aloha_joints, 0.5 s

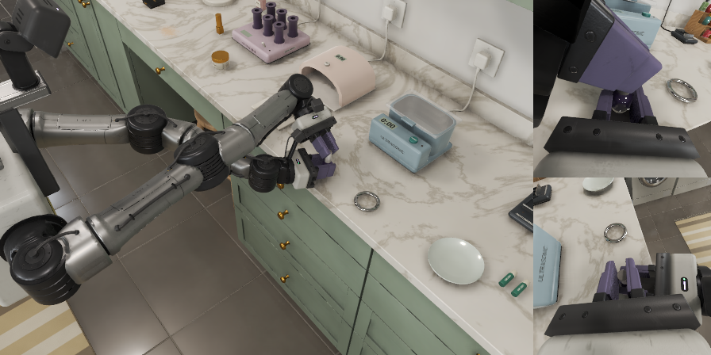R joints 94 -6 -115 15 -122 107 103, 722 -239 79, -3 -87 -50, -100 3 0, 15. L joints 82 -20 -96 41 3 -44 91, 721 -240 26, 94 -29 -17, -29 -96 0, 27. Torso joints 156. Base. Camera 131 -868 927, 36 56 -74, 82 -57 -3
[1.425, -0.344, -1.673, 0.724, 0.054, -0.775, 1.590, 0.29, 1.638, -0.099, -2.006, 0.261, -2.134, 1.862, 1.801, 0.16, 0.156, 0.000, 0.000, 0.000]

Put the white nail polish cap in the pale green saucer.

[1.423, -0.347, -1.674, 0.721, 0.052, -0.774, 1.591, 0.00, 1.710, -0.005, -2.005, 0.438, -2.118, 1.880, 1.818, 0.00, 0.157, 0.000, 0.000, 0.000]
